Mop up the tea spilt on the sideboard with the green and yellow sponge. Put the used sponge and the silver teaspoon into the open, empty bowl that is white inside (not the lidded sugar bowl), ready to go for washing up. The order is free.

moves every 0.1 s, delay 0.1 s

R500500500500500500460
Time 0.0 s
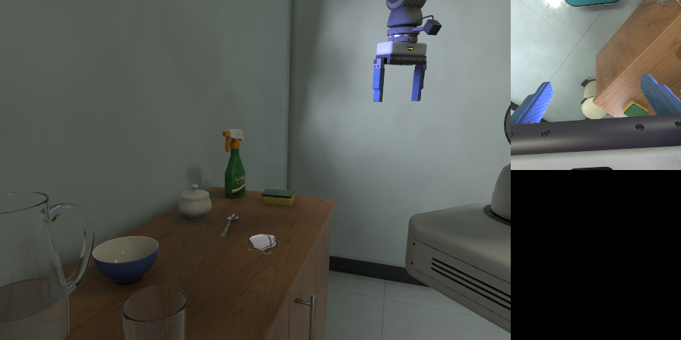C513 R583510473499600501409500458110e618414395

R492505499501501500460
R480513498502504500460
R467521498503506500460
R459527498505507501460
R455529498505507501460
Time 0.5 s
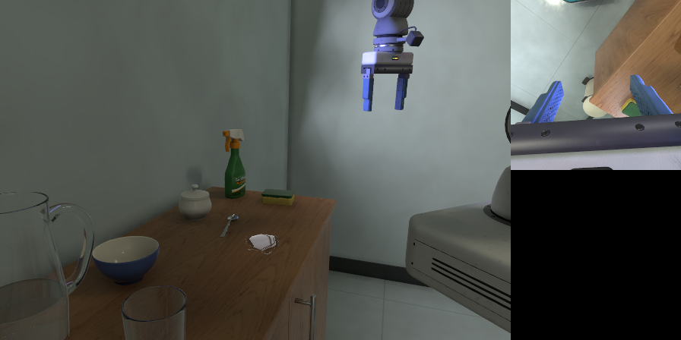C513 R570518473500600505406502466075e614415401

R454529497505508501460
R453530497505508501500
R453530497505508501500
R454529497506508501500
R454529497506508502500
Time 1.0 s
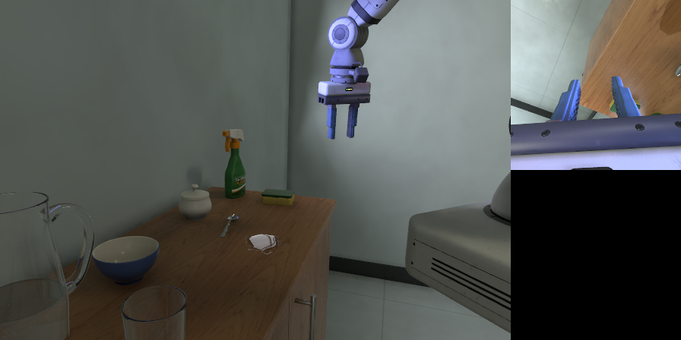C513 R545534471501599515402504481035e598418413

R454530497505508502500
R453530497505508501500
R453530497505508501500
R454529497505508501500
R455529497505508501500
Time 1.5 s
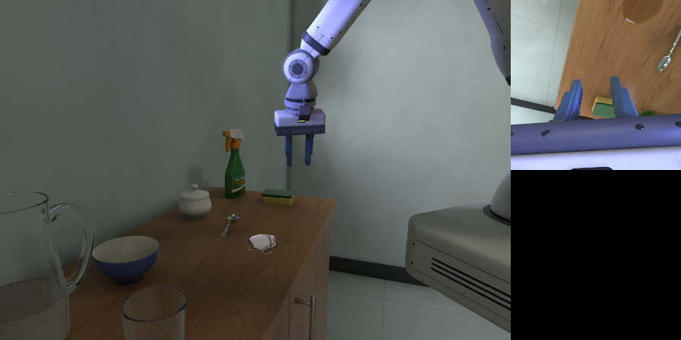C513 R520551469503597524400504497035e575428421

R454529497505507502500
R454530497506507502500
R454529497506508501500
R454529498505508501500
R454529498505508501500
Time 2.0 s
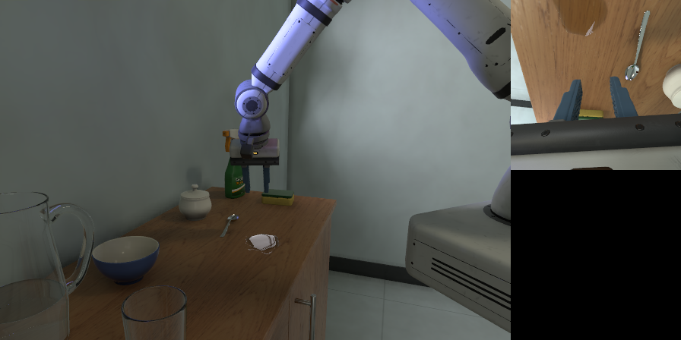C513 R495567467506594532401502512035e551445423

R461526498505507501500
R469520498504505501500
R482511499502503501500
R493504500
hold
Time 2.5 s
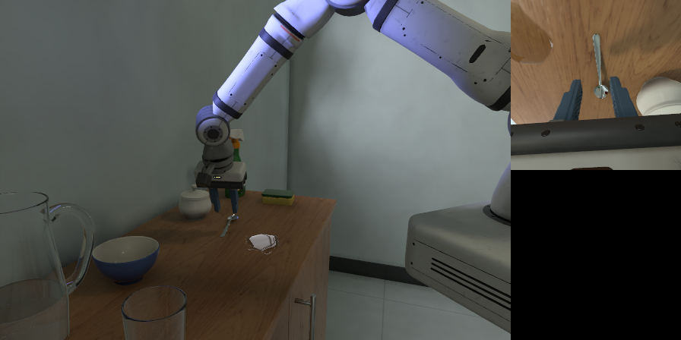C513 R481576466508593537402500520035e540458423

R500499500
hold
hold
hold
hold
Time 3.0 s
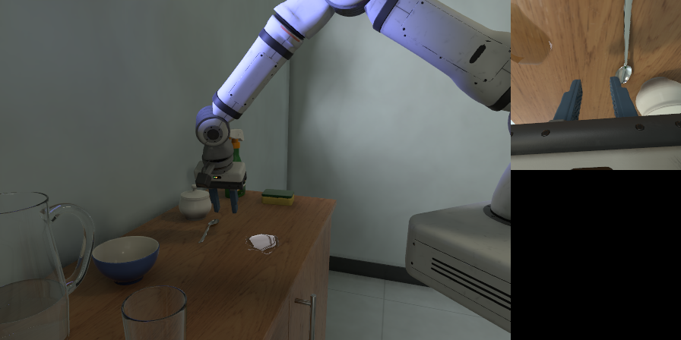C513 R481576466507593537402500520035e540458423

hold
hold
R491499492
R480499484500499500500
R471499477500498500500
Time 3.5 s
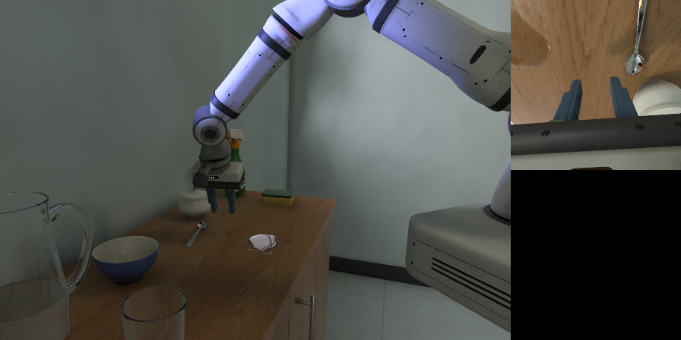C513 R476576463507593537402500519035e538459421

R467499474500497500500
R471499478
R480500484500499500500
R490500492
R497500497
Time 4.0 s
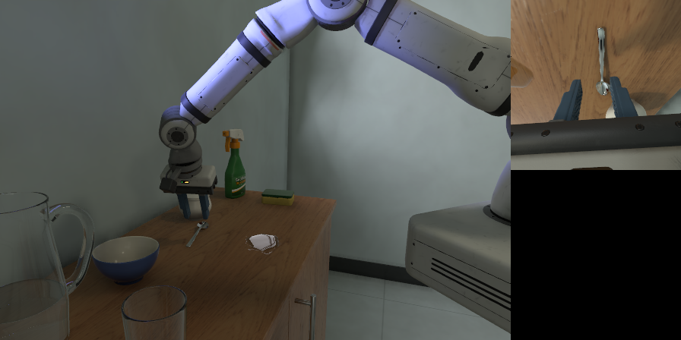C513 R464575453506593537401500517035e533466415

hold
hold
R498509499
R496520499
R495527498
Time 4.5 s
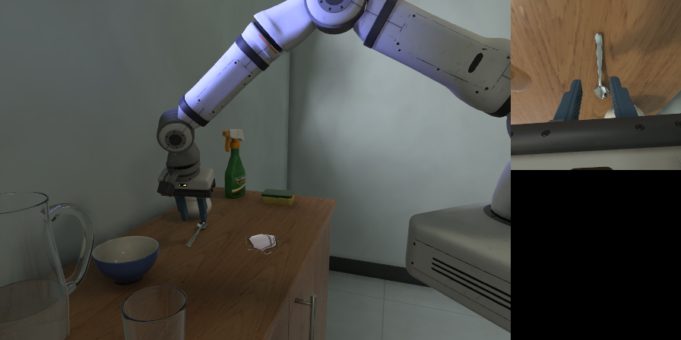C513 R463580453506593537401500517035e531469415

R496527498
R498522499
R499514500
R500507500
hold
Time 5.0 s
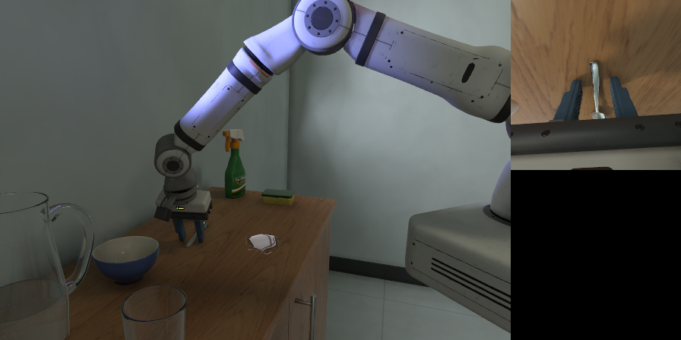C513 R462589452506593537401500517035e528476415

R501501500500501500500
hold
hold
R500500500500500500466
hold
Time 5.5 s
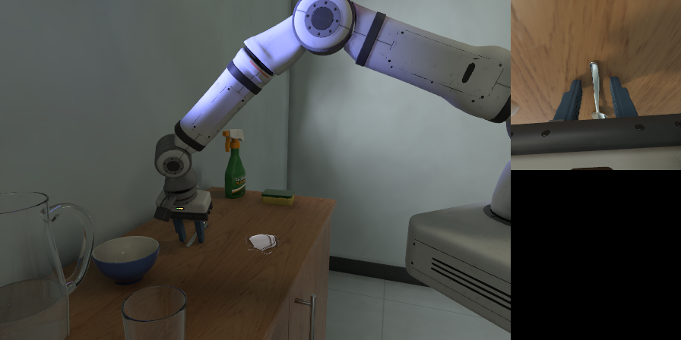C513 R461589452506593537402499517028e528476415

hold
hold
hold
hold
hold
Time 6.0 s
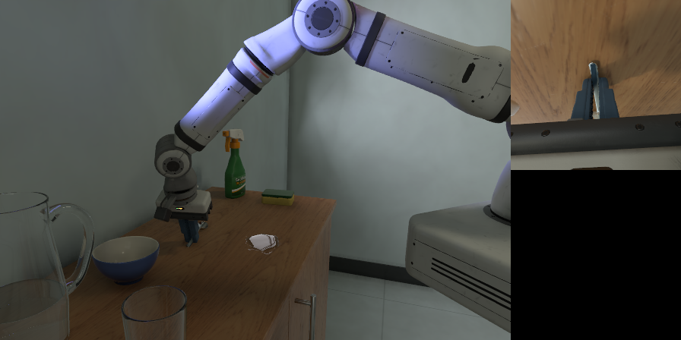C513 R462589452506593537402500517007e528476415

R500486500
R500471499
R496459494498503501500
R491456488497506502500
R485457481495509504500
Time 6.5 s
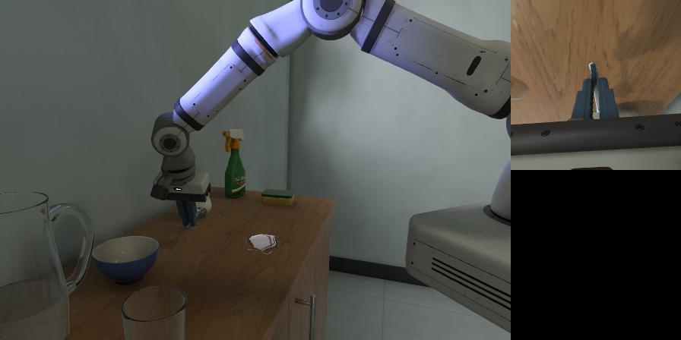C513 R460574450506594535402498522007e532467414

R481460475493513506500
R477465470491516508500
R473473465490518508500
R470480462489519509500
R468487459488520510500
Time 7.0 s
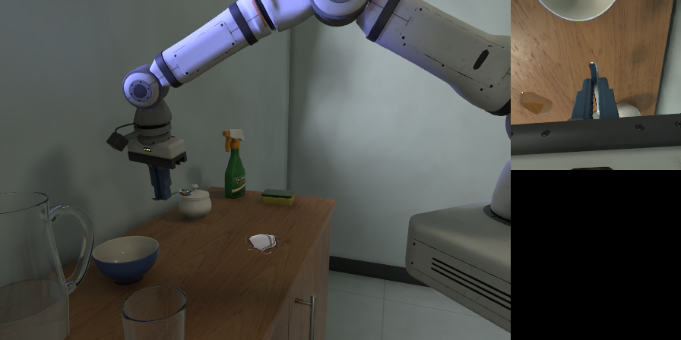C513 R447557432500599517414491551007e532465409

R467494458488522511500
R466499458488522511500
R465500458488522510500
R467500460488521510500
R473501468490517509500
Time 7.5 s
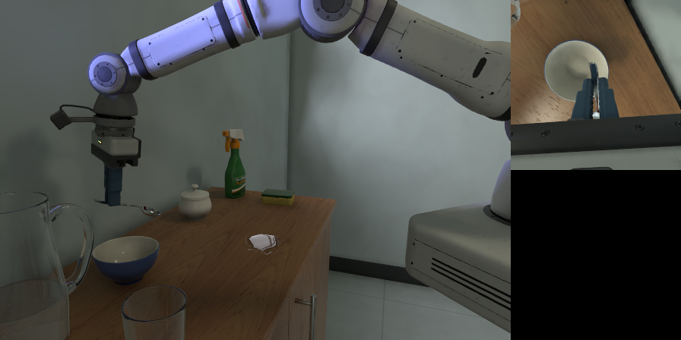C513 R428555409485599497444493582007e527473403

R480500477493512507500
R489500488496507504500
hold
R501500500500500500500
hold
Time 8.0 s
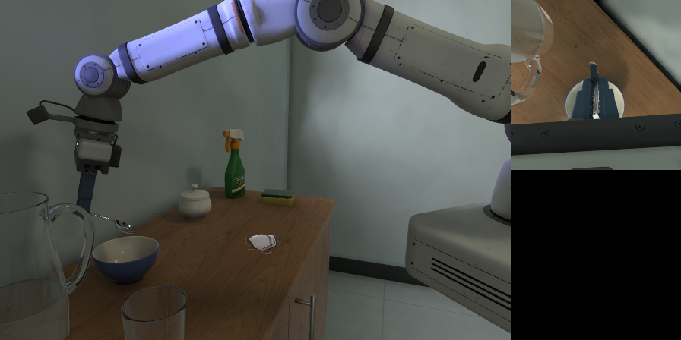C513 R423555403478597493454496589007e526475402

R500502500
R500512499
R501523499
R502532499
R502534499
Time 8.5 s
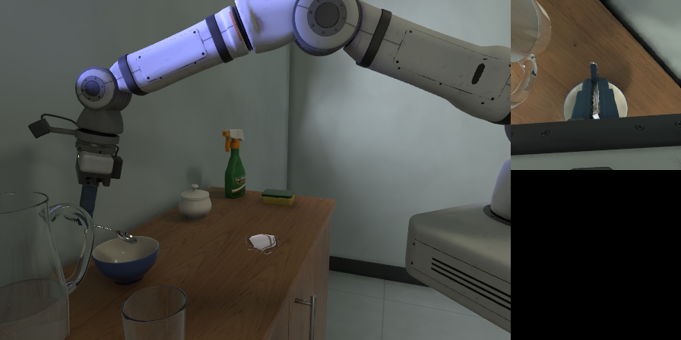C513 R423566403478597493454496589007e525478401

R501528499
R500519499
R500508500
hold
hold
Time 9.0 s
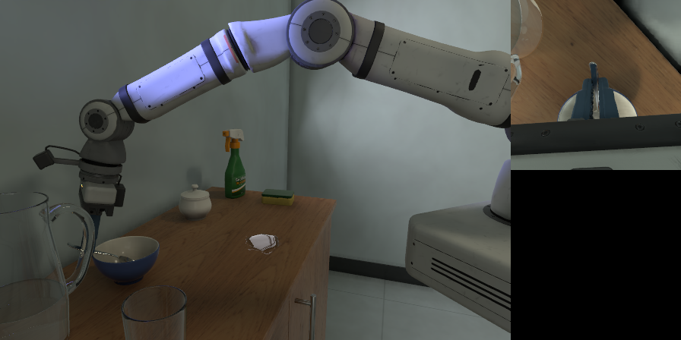C513 R423573403478597493454496589007e523482401

hold
R500500500500500500515
hold
hold
hold
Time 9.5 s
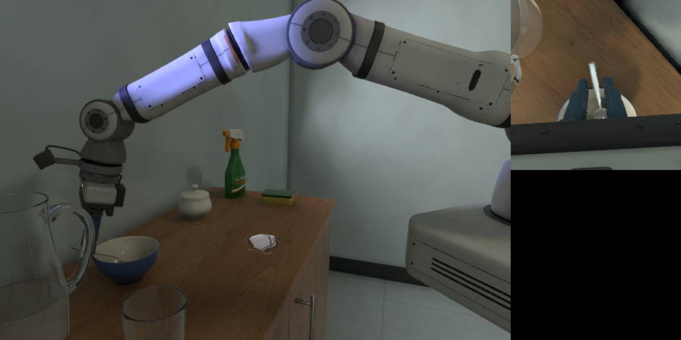C513 R423573403478597493454496589022e523482401

hold
hold
R500486500500500500540
R502472502500500500540
R511470514500503499540
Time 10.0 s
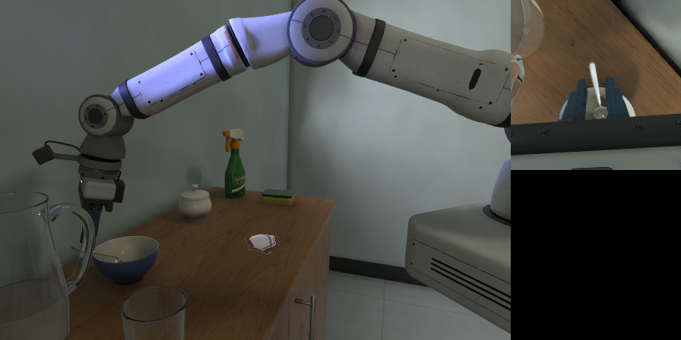C513 R424565404478597493454496589033e524479402

R522478528500505498540
R528490538500506498540
R531499541500507498537
R532503542500507497500
R532503542500507497500
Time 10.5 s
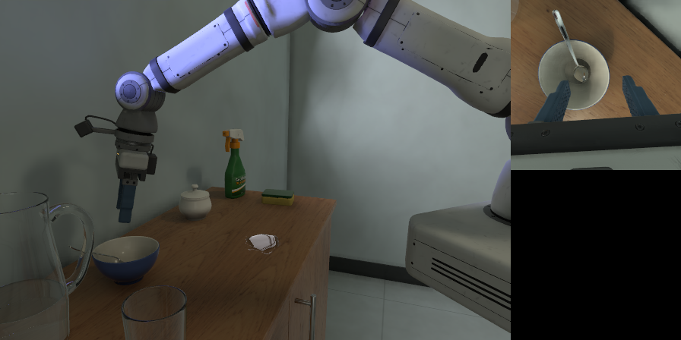C513 R440562425481598496466498594078e532465411

R533503542500507497500
R533503542500507497500
R532504543500507497500
R532504543500507498500
R532504542500507498500
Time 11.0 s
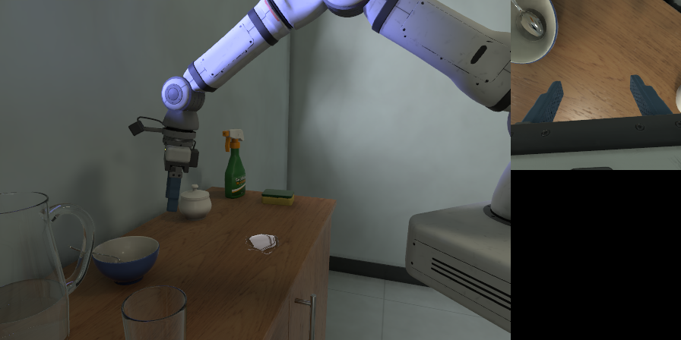C513 R456564446484599497477499597084e540458422

R532503542500507497500
R532504542500507497500
R532504542500508497500
R532503542500508497500
R532503542500507497500
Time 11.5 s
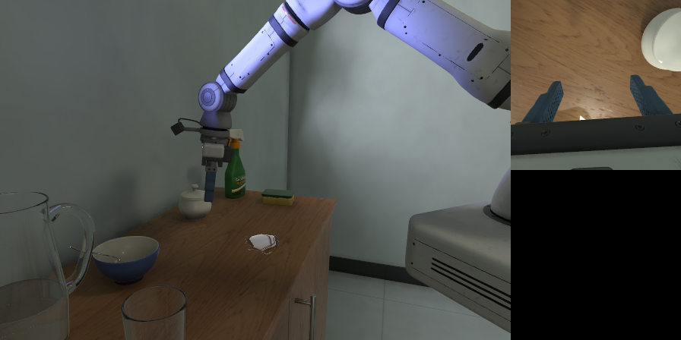C513 R474566469489599499492501600084e547455434

R532503542500507498500
R532504542500507498500
R532504542501507497500
R532504542501507497500
R532503542500507497500
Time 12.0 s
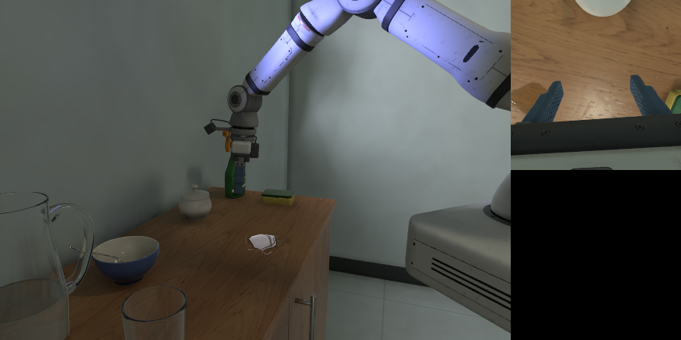C513 R493569495494600500506501600084e555456446

R532503542500507497500
R532504542500507498500
R532504541500507498500
R532503541500507497500
R530503540500507497500
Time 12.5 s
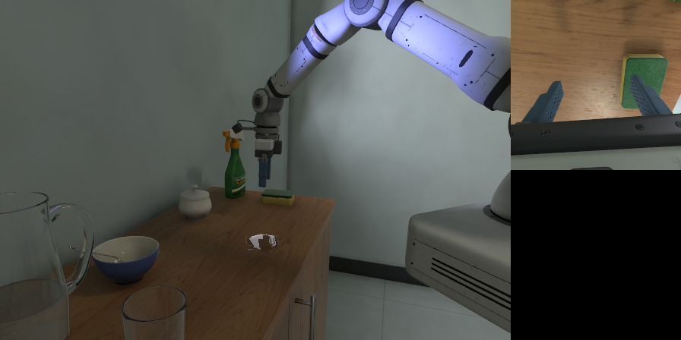C513 R509570516498600500518501598084e562461458

R525503533500506498500
R519502524501504499500
R510501512501502499500
hold
hold
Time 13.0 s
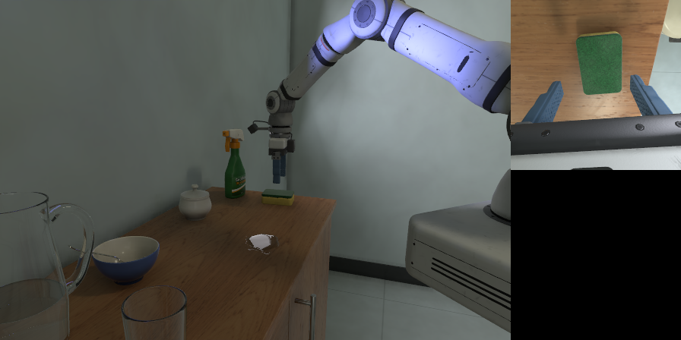C513 R517571527500600500525500597084e566464464

hold
R499509503
R498519506
R498528505
R499530502
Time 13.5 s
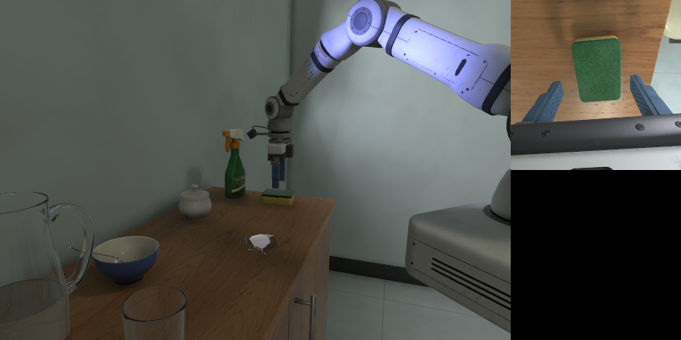C513 R517579529500600500525500597084e564470466

R500526500
R500519500
R500510500
hold
hold
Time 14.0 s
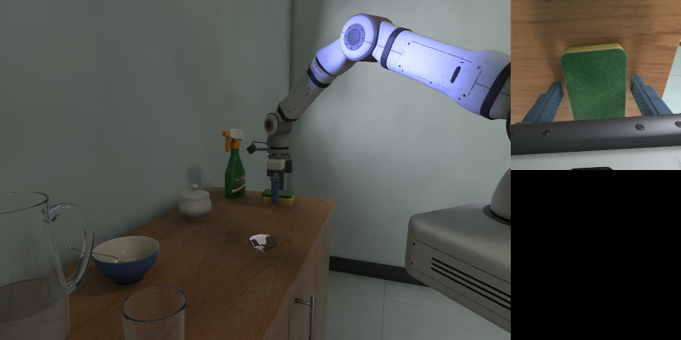C513 R516588529500600500525500597084e563475468

hold
hold
R500499499500500500463
hold
hold
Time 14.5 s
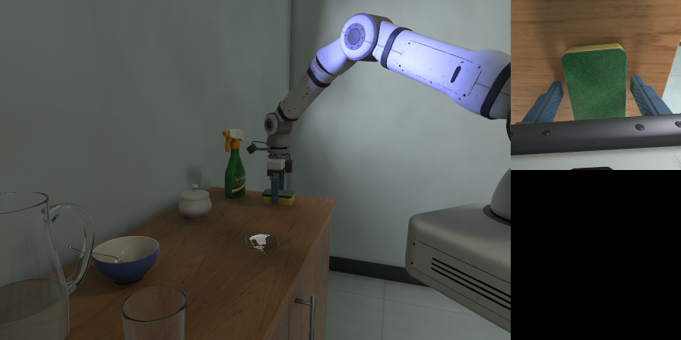C513 R516587528500600500525500597072e563475468

hold
hold
hold
hold
hold
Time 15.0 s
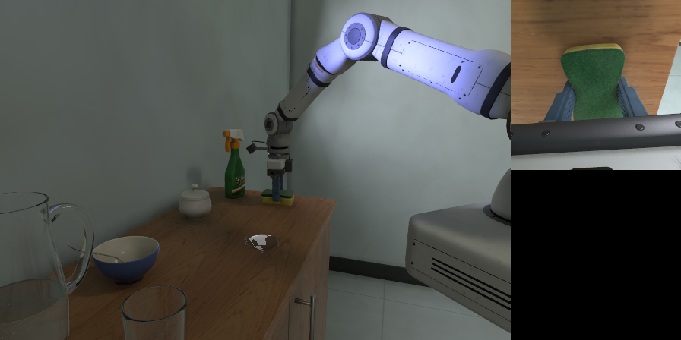C513 R516587528500600500525500597049e563475468

R500494498500499500500
R499481494500498500500
R496478481500494500500
R492487462500489500500
R489497450500485500500
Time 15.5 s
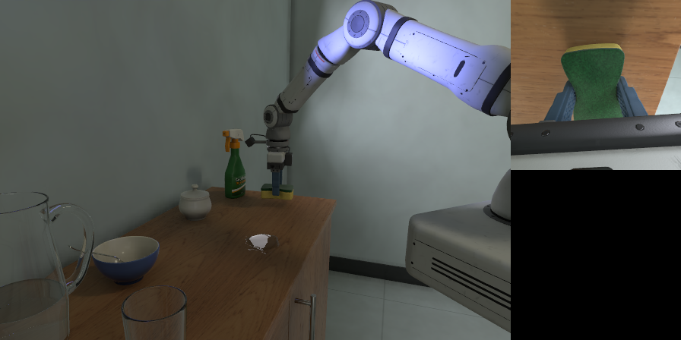C513 R515581520500600500516500599049e562466463

R489500447500484500500
R489500447499484500500
R489500447499484500500
R489500447500484500500
R489500447500484500500
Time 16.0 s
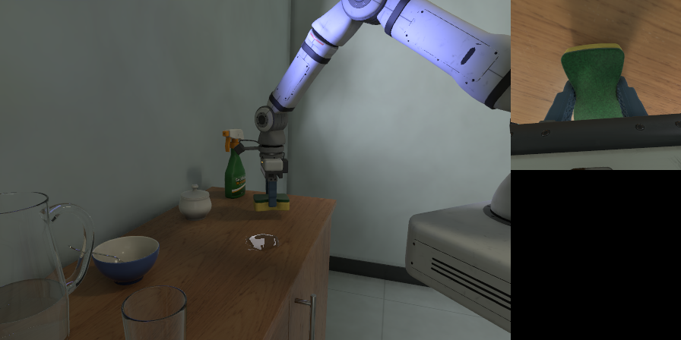C513 R508581488500600501482499598049e557455448

R489500447499484500500
R489500447499484500500
R490500453499486500500
R493500464500489500500
R495500478500494500500
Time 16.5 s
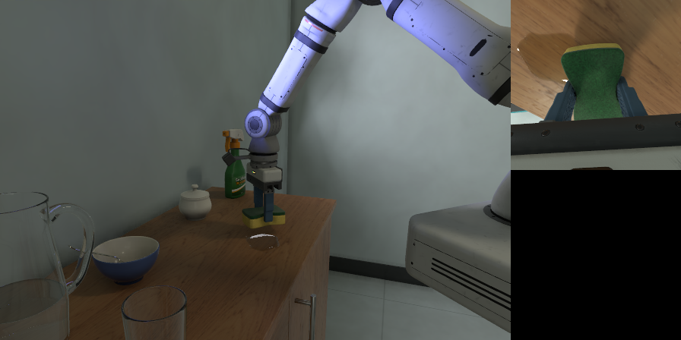C513 R503581465500600501459499591049e553450435

R498500490499498500500
hold
hold
R501511500
R502521497
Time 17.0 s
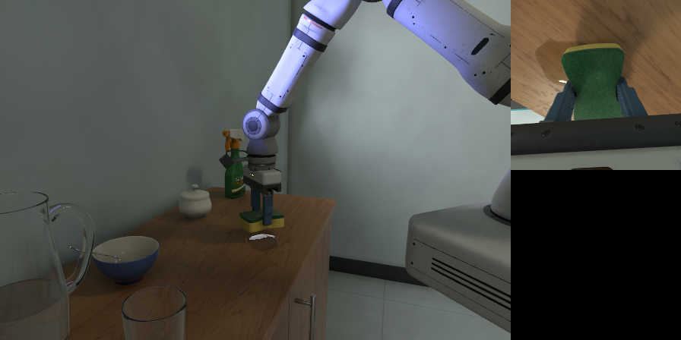C513 R502583462500600500457500590049e551451434

R506518489
R510509480
R513502474
R513502473
R511501473
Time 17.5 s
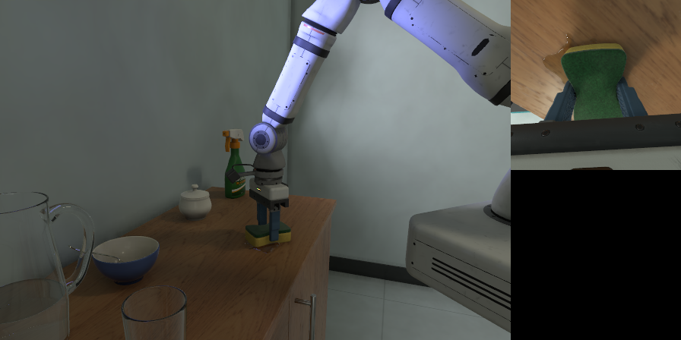C513 R508588451500600500457500590049e550450430

R507501473
R494501480
R481501492
R479501508
R483501520
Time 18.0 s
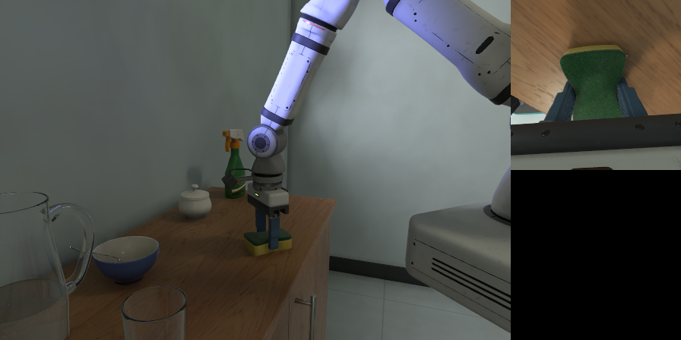C513 R503588446500600500457500590049e548451426

R486501527
R487499527
R489491523
R489482516
R484472500500500503500
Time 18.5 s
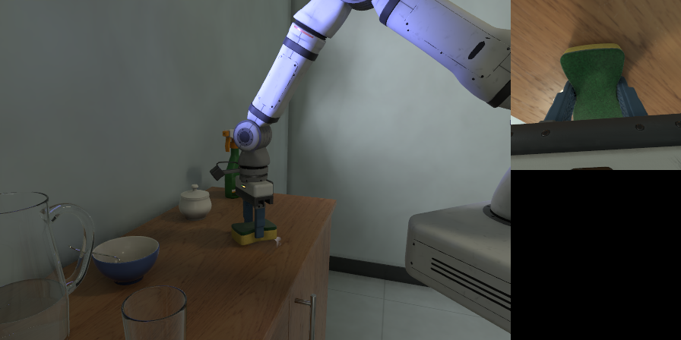C513 R496584458500600500457501590049e548453431

R476467484499500505500
R467473472497500507500
R460483466496500508500
R457488464496500508500
R456488463496501509500
